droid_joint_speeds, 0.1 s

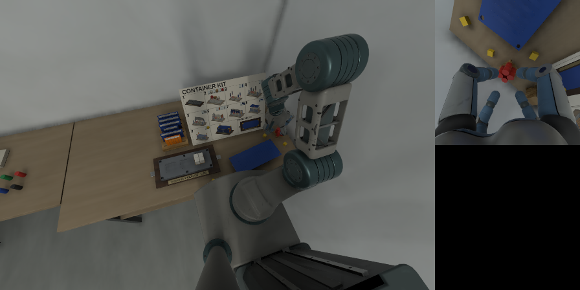R joints 81 -81 24 132 26 22 -8, 370 -299 91, -1 -41 -91, 100 -2 0, 56, tips 0 -37 157, 37 0 157, 0 38 157, -37 0 157. Torso joints 583. Base. Head -17 62. Camera 2 144 786, 45 -14 -88, -29 -96 0

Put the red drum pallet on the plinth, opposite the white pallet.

[0.03, 0.13, 0.14, -0.11, -0.07, -0.03, 0.25, 0.65, 0.000, 0.000, 0.000, 0.000, 0.000, 0.000, 0.000, 0.000, 0.000, 0.000, 0.000, 0.000, 0.000, 0.000, 0.000, 0.00, 0.00, 0.00]
